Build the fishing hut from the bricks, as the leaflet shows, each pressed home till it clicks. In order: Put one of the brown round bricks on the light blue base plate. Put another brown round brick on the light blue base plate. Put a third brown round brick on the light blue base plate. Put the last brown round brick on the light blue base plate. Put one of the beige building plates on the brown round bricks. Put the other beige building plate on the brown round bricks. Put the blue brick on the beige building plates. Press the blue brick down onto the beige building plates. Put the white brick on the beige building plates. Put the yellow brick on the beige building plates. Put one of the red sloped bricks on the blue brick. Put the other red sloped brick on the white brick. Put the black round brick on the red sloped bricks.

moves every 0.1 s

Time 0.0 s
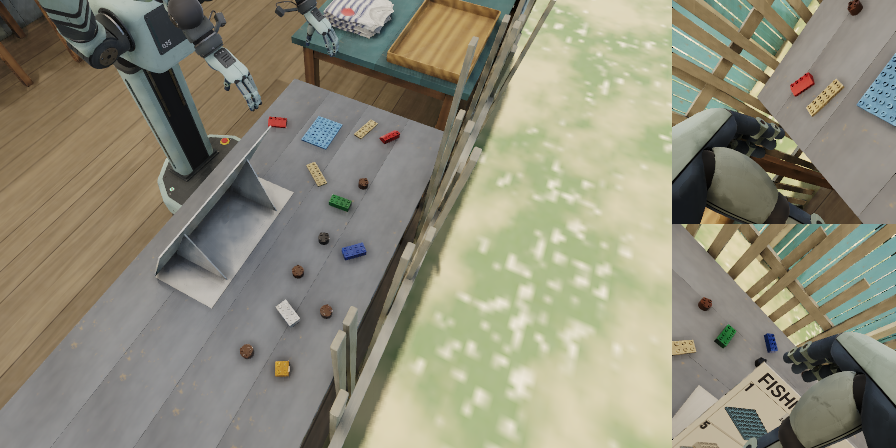C559 R445654437500600500584500446080t513490603i518589604m503589605r489590602e354592457 L489686534500600500416500555081t513510603i518411604m503411605r489410602e424589575

R499499500 L499499500
R489503501500504500500
R473510501500510500500
R460514501500515499500
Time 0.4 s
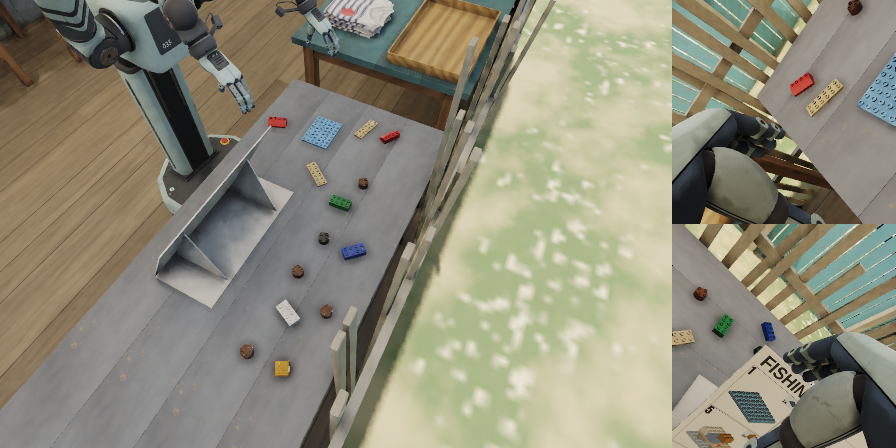C559 R438657437500600500579500438080t513490603i518589604m503589605r489590602e351592457 L489687534500600500416500555081t513510603i518411604m503411605r489410602e424589575

R453516501500517499500 L498499501
R452517501500518500500e477499493
R452517500500518501500e480506484
R453517499500518501500e482512477
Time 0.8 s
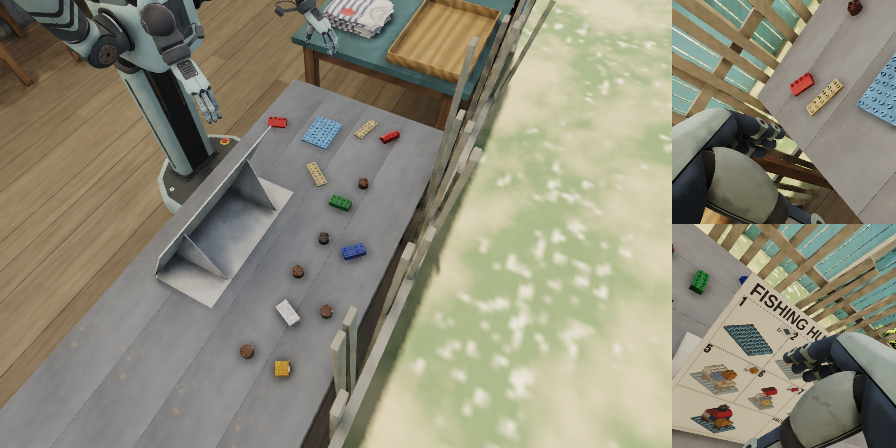C559 R419664437501600500560500420080t513490603i518589604m503589605r489590602e341591454 L488686534500600500416500555081t513510603i518411604m503411605r489410602e424589575

R452517499500518501500e482511480
R452516499500517500500
R456514500500516500500
R467510501500512501500
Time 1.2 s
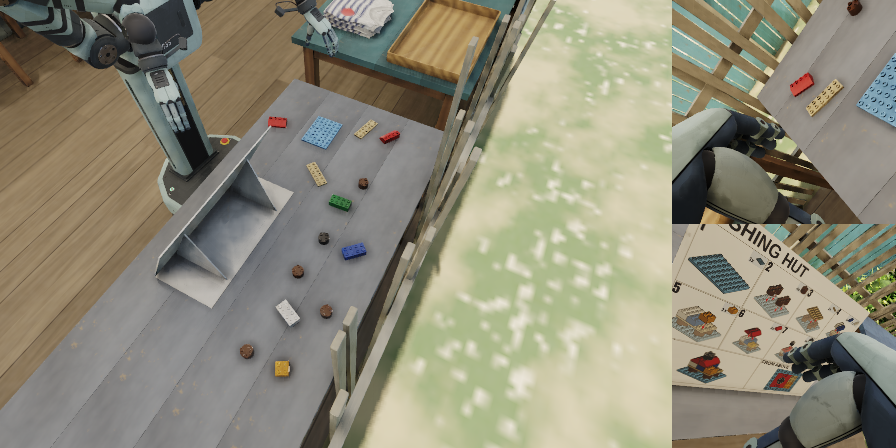C559 R400670437501600500540499408080t513490603i518589604m503589605r489590602e333594449 L488686534500600500416500555081t513510603i518411604m503411605r489410602e424589575

R485504501
hold
hold
hold
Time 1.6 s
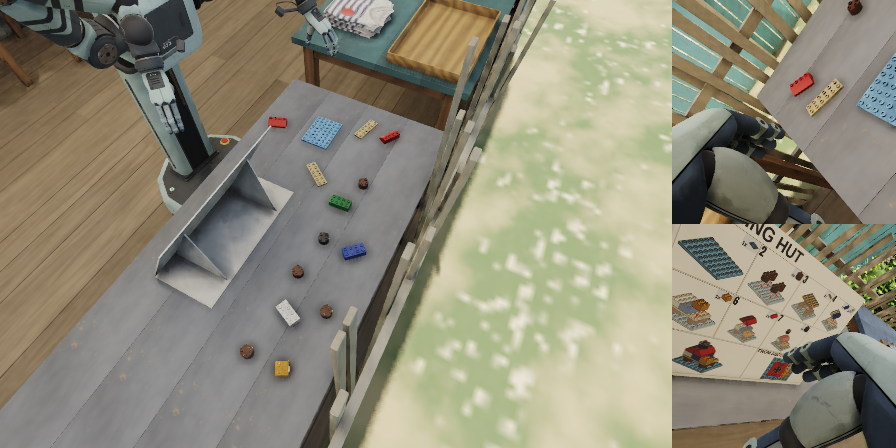C559 R398671437500600500537500407080t513490603i518589604m503589605r489590602e331594449 L489687534500600500416500555081t513510603i518411604m503411605r489410602e424589575

hold
R498499502
R498498502
hold
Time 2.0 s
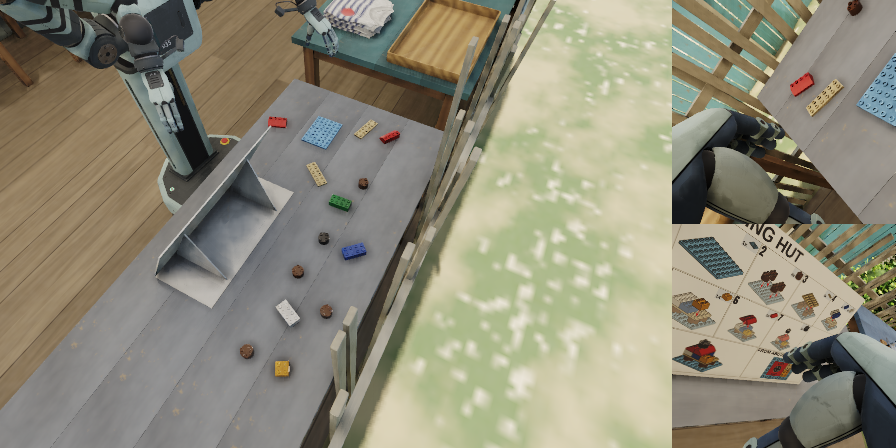C559 R398671437500600500538500407080t513490603i518589604m503589605r489590602e331594449 L488686534500600500416500555081t513510603i518411604m503411605r489410602e424589575

R499499501
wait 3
Lr500502500
Li501500500m501500500r500521501
Li502500500r501546487
Lm502500500r502551465
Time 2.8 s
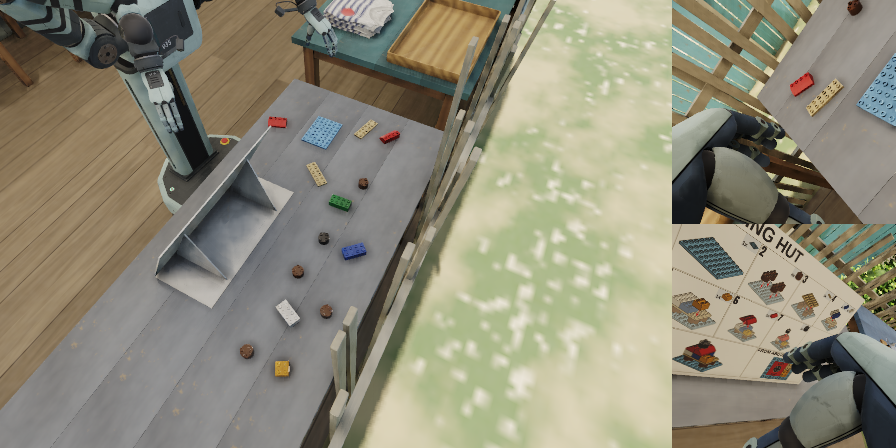C559 R398671437500600500538500407080t513490603i518589604m503589605r489590602e331594449 L489686534500600500416500555081t513510603i519411604m504411605r490431602e424589575

Lr502535454
hold
hold
Lr500500495
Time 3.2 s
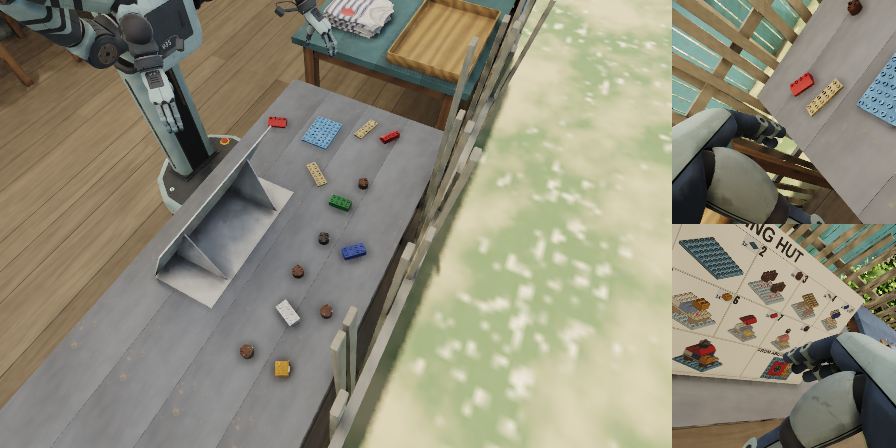C559 R398671437500600500538500407080t513490603i518589604m503589605r489590602e331594449 L488686534500600500416500555081t513511603i520411604m505411605r492466557e424589575

R502498500500498500500 L500501497t500498501i500505501m500502500
R512491500500492500500 L504507482500503500500t500495501i500508501m500506500
R524483500500485499500 L508513465500506500500t500492501i500511501m500509500
R536476501500477499500e504505492 L511518453500508500500t500490501i500511500m500510500
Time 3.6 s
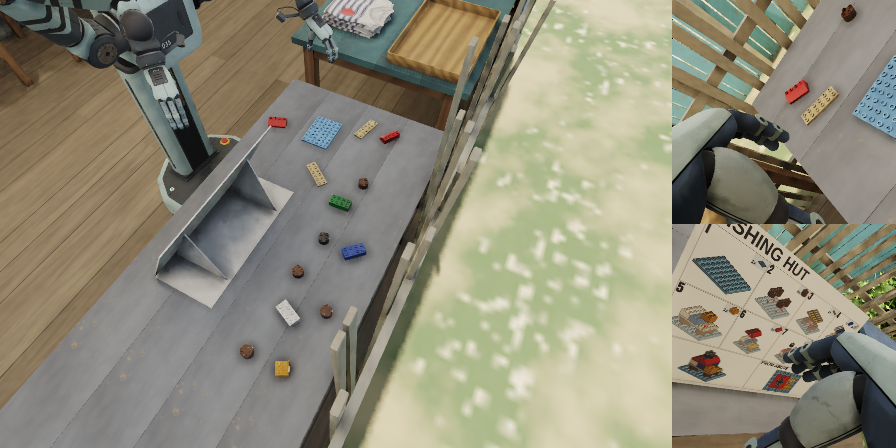C559 R403667437500600500548500412080t513490603i518589604m503589605r489590602e331594449 L490689527500600500419500558076t513506604i520419605m505416605r491466555e428592570

R542472501500473500500e508510486 L512519450500508499500t500489500i500510500m500511500
R544470503500470500500e513511485 L512520450500508499500t500489500i500504500m500510500
R542472504500471500500e516511486 L512520451499508500500t500496500i500504500m500505500
R536475503499475499500e517508490 L512518452499509500500t500496500m500504500
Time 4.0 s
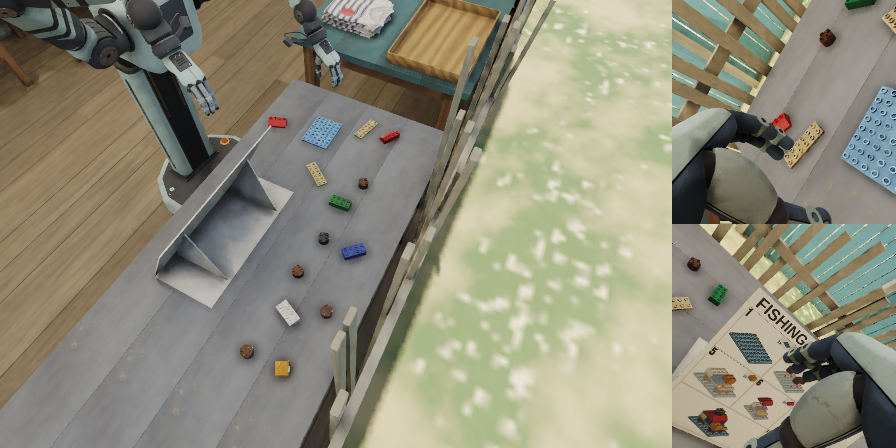C559 R421656438500600501578500438080t513490603i518589604m503589605r489590602e336598443 L496698506500600501426500567054t513494605i520428605m505427605r491466555e437602556

R529480502499481499500 L511518452499509500500t500494500i500503500
R515488501500489500500 L509517454500508499500t501481498i500508499m500508498r500500498
R504496501500496500500 L507515461500506499500t500499500i501500500m500501500r501500500
L503508477i500498500r500500501
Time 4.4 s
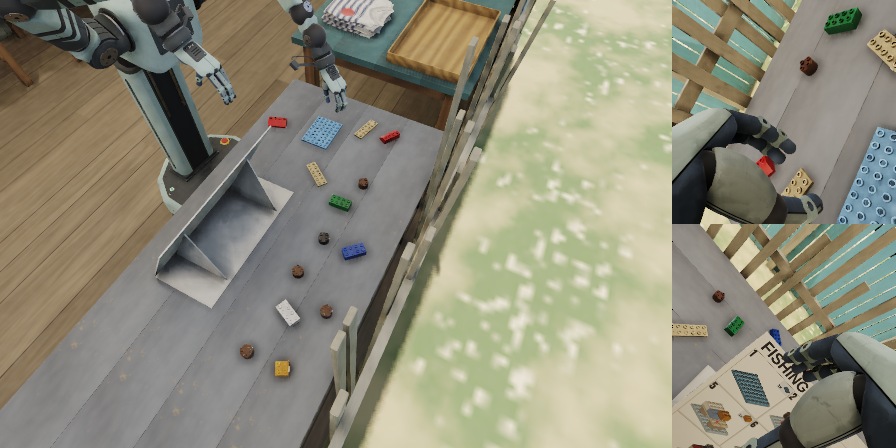C559 R429651438500600500588500453080t513490603i518589604m503589605r489590602e339599442 L500705487500600501434499575037t513483604i520434605m505433604r492466554e443614545

L501501493499501500500r500500501
L500498501i500498500
hold
R500499501 Lt500501500
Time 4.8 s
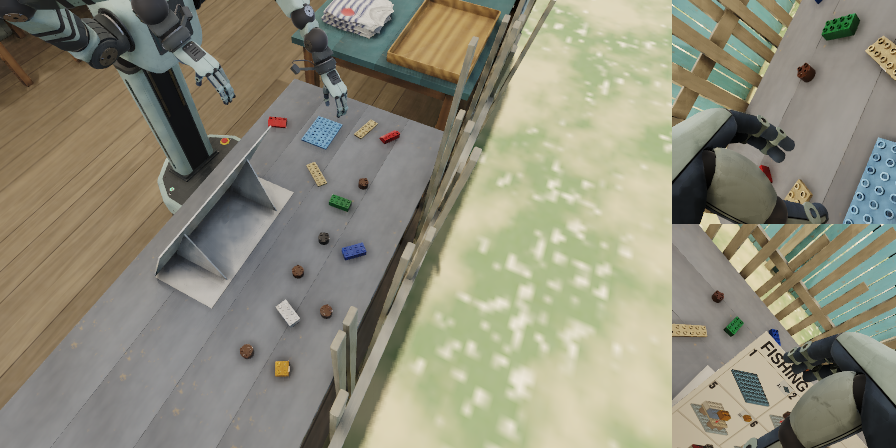C559 R428651438500600500588500453080t513490603i518589604m503589605r489590602e339599442 L501706485500600500435500576049t513491605i520430605m505430605r492466556e443615544

hold
hold
L499499502
hold
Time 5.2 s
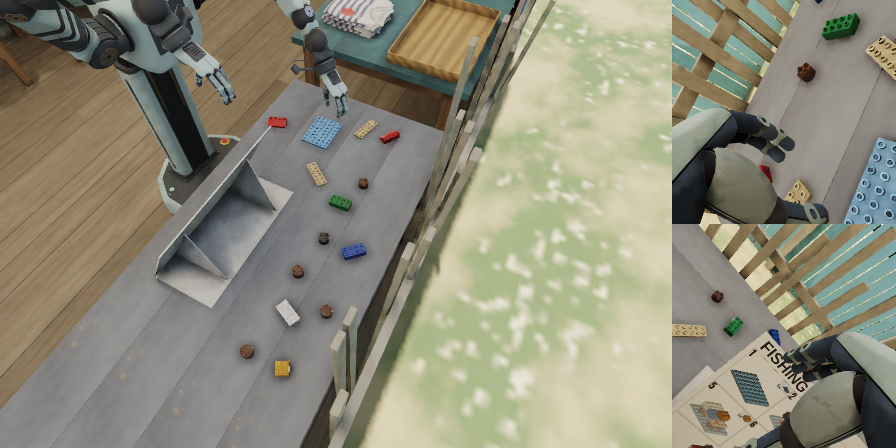C559 R429651438500600500588500453080t513490603i518589604m503589605r489590602e339599442 L501706485500600500435500576049t513492605i520429605m505430605r492466555e443615544

hold
hold
hold
B503496500
B507490500
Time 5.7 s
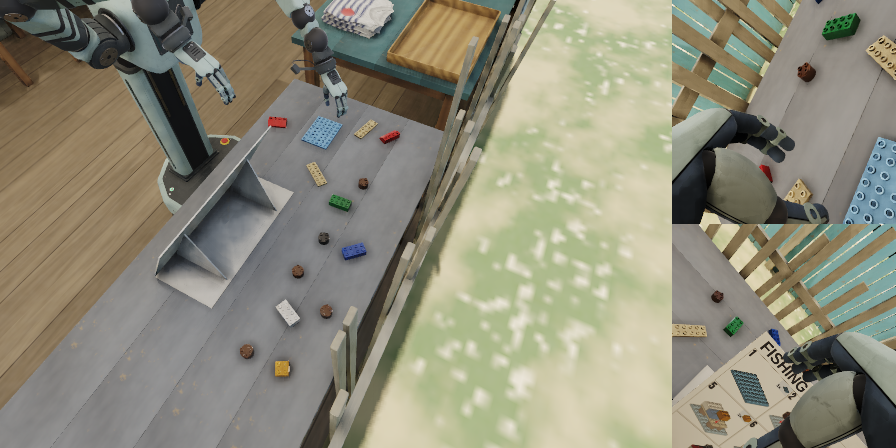C559 R429650438500600500588500453080t513490603i518589604m503589605r489590602e339599442 L501706485500600500435500576049t513492605i520429605m505430605r492466555e443615544

B513483500
B518477500
B523470500
B527465500
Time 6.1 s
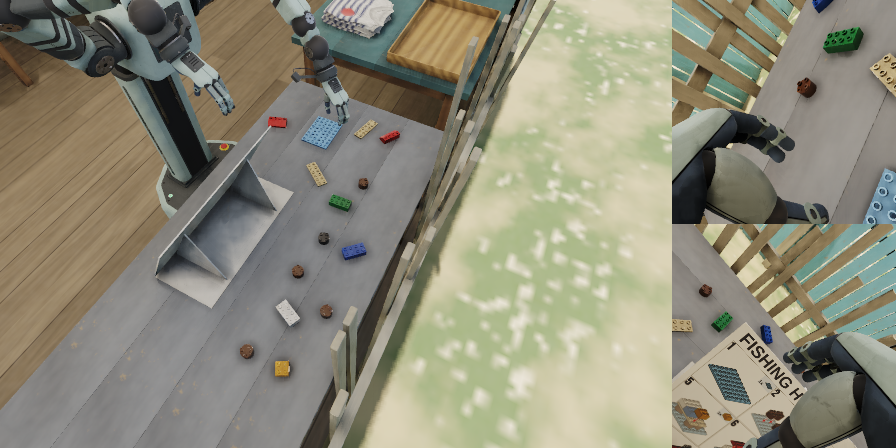C559 R430651426500600500588500453080t513490603i518589604m503589605r489590602e340599431 L502706473500600500435500576049t513492605i520429605m505430605r492466555e445616532

B531460500
B534456500
B538451500
B540447500
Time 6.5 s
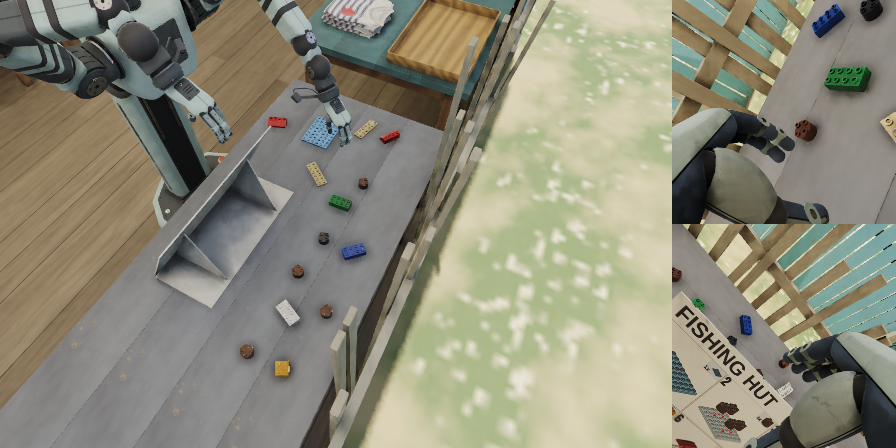C559 R431650404500600500588500453080t513490603i518589604m503589605r489590602e342599408 L504706451500600500435500576049t513492605i520429605m505430605r492466555e446615509

B543444499
B544443499
B545442500
B545441500
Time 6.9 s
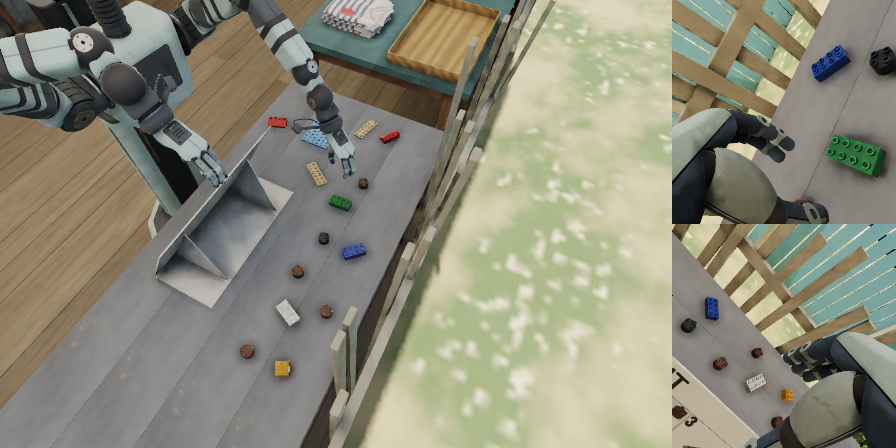C559 R434651373500600500588500453080t513490603i518589604m503589605r489590602e344599378 L506706420500600500435500576049t513492605i520429605m505430605r492466555e449615480

B545441500
B544442500
B542445500
B540448500
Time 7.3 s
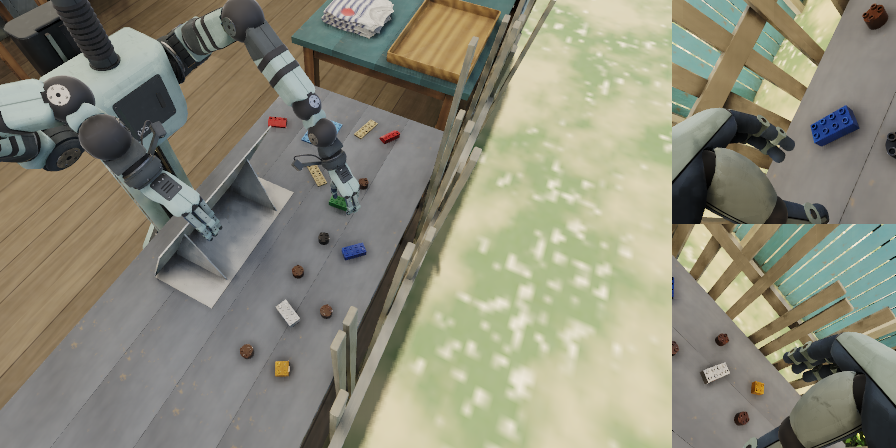C559 R436651343500600500588500453080t513490603i518589604m503589605r489590602e346599348 L508706390500600500435500576049t513492605i520429605m505430605r492466555e451615449

B538451500
B534456500
B531459500
B526466499
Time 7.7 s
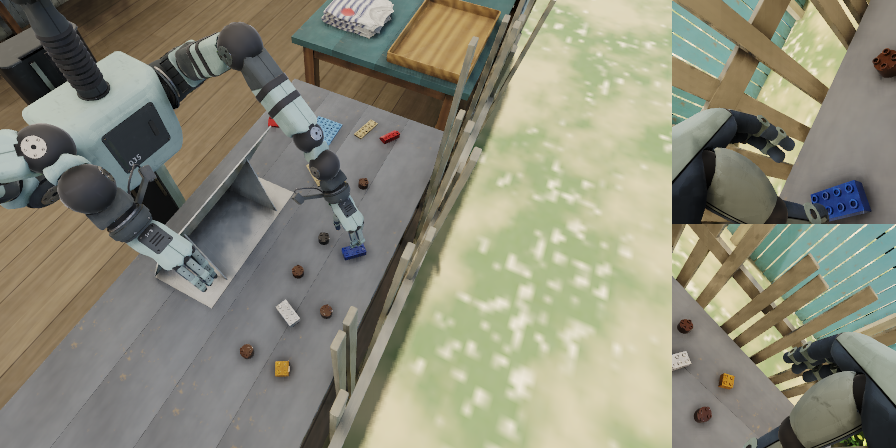C559 R438651319500600500588500453080t513490603i518589604m503589605r489590602e348599324 L510706366500600500435500576049t513492605i520429605m505430605r492466555e453615426

B522471499
B518477500
B512484500
B507491500
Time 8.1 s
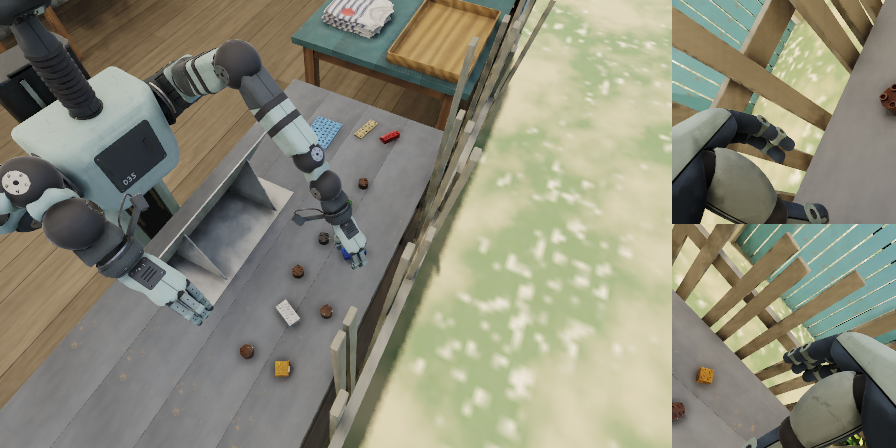C559 R438651306500600500588500453080t513490603i518589604m503589605r489590602e349599311 L511706353500600500435500576049t513492605i520429605m505430605r492466555e454615413

hold
hold
hold
hold
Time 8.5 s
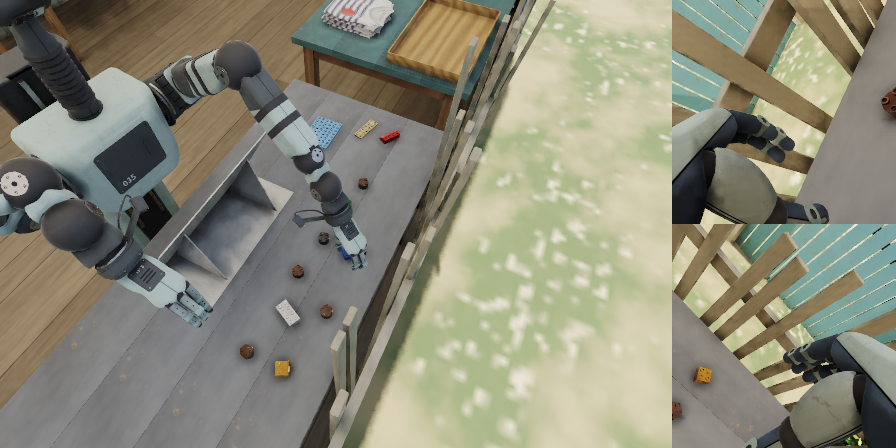C559 R438650306500600500588500453080t513490603i518589604m503589605r489590602e349599310 L511706353500600500435500576049t513492605i520429605m505430605r492466555e454615412

hold
L491507487
R499499502 L483513474
L476518464
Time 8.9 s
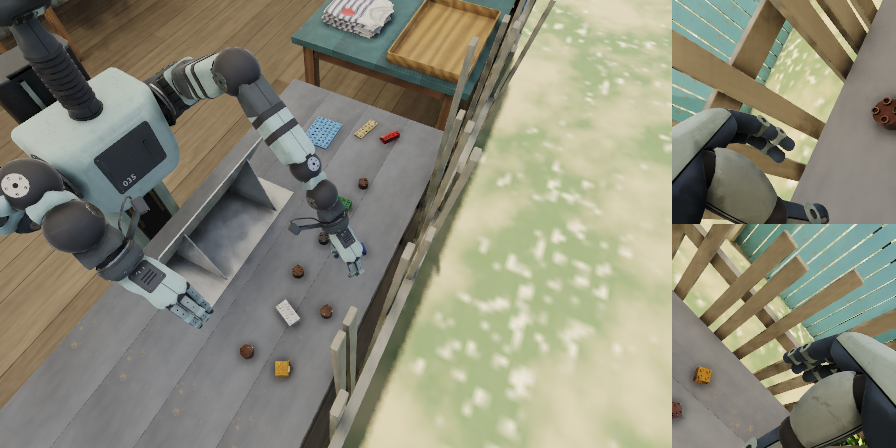C559 R439651306500600500588500453080t513490603i518589604m503589605r489590602e349599310 L508709347500600500435500576049t513492605i520429605m505430605r492466555e453618408

L476518461
L476519461
L480518465
L485518474
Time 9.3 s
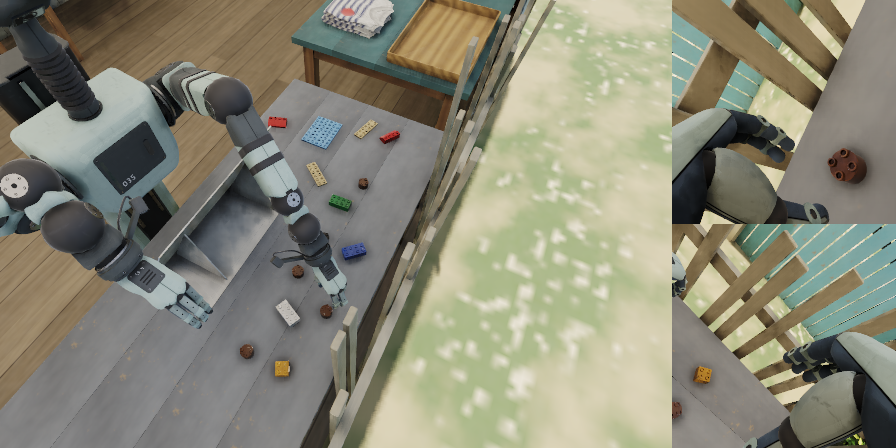C559 R438651306500600500588500453080t513490603i518589604m503589605r489590602e349599310 L499717331500600500435500576049t513492605i520429605m505430605r492466555e449626397

L490516484
L495510493
hold
hold
